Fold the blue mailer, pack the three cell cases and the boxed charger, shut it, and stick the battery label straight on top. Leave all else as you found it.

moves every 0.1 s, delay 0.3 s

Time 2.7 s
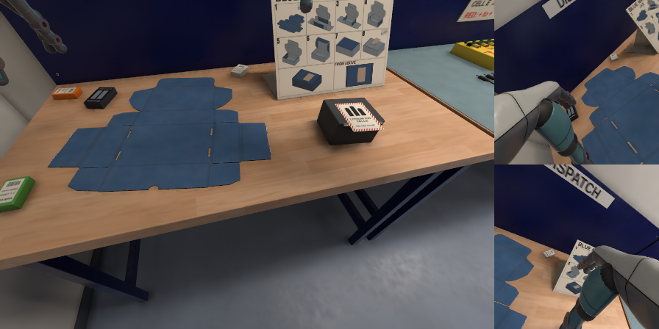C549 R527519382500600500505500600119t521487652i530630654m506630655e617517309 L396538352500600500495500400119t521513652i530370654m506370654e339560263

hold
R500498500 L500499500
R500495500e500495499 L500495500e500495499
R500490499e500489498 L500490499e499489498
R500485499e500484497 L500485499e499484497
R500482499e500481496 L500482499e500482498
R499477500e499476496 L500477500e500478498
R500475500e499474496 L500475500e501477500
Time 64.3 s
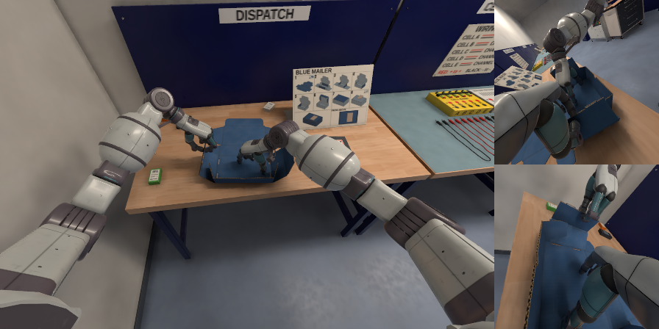C549 R504668396500600501413500550070t521496653i520619655m509554584e605616303 L460647400500600500400500499000t524452631i528431636m509444578e395619306

Rt501502500i502498500m500500499 L521507503499500503500t501495499i501507496
Rt501503501i502497501 L499500503499501496500t500501501i500502500
L484491503499501492500i501501499
Rt500501500i501497501m500500501 L482485503499500491500t500501501
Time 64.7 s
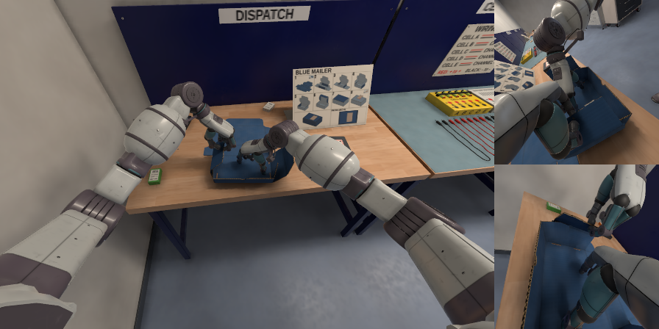C549 R504668396500600500413500550070t521497654i520619655m509555584e604616303 L474646400488599500401488499000t524452630i527429637m509444578e402619311

Rt500502500 L483480503499500491500t500501500i500500499
Rt500506501i501495501 L485481504499500492500t500503500i499497499
Rt500508501i501493501m500500498 L481488513500500494500t501508500i499492499m500501504
Rt500506501i501495501m500500496 L476496525499500495500t501512503i499490499m500501507
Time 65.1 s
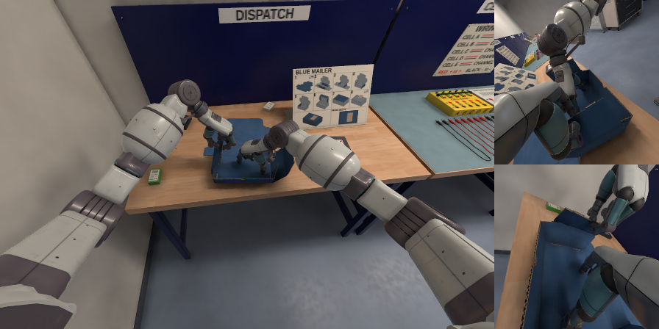C549 R504668396500600500413500550070t521496654i520619655m509555584e605616302 L471641399496600500400496499000t524454631i527429637m509444578e399618309

Rt500504501i501496501 L471503537499500496500t501513503i499489500m500500507
Rt501503501i502497501m500500499 L471506543t500511502i499491500m500500508
Rt501502500i502498500m500500502 L470509543500500498500m500500507
Rt501504500i502497500m500500503 L471511541t500502499m500501506
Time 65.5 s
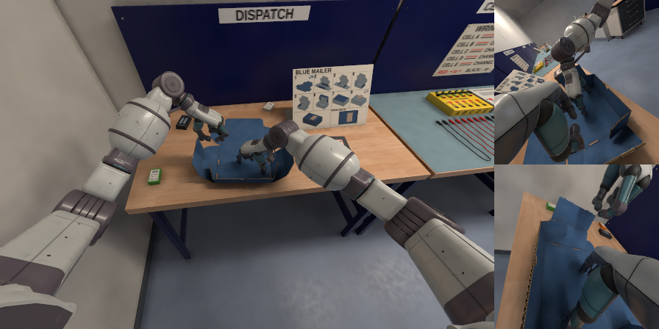C549 R504668396500600500413500550070t521496654i520619655m509555582e604616303 L463636406505600500400505499010t524463633i526420635m509445583e398614312

Rt500506501i501495501m500500501 L477521532500500499500
Rt500504501i501496501 L485532522
Rt500503501i501498501 L492545512m500500501
Rm500500501 L497551506
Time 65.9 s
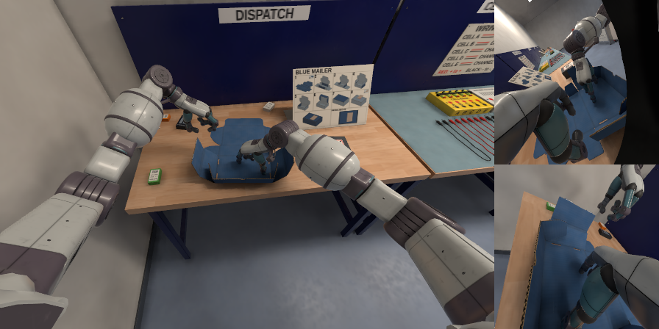C549 R504668396500600500413500550071t521496653i520619654m509555583e604616303 L451639422509600499400509500022t524471633i525413636m509445591e402606321

Rt500501500i501499500m500500503 L500554502
Ri501500500m500500504 L500553501
Rm500500504 L500536501
Rm500500503 L500516501
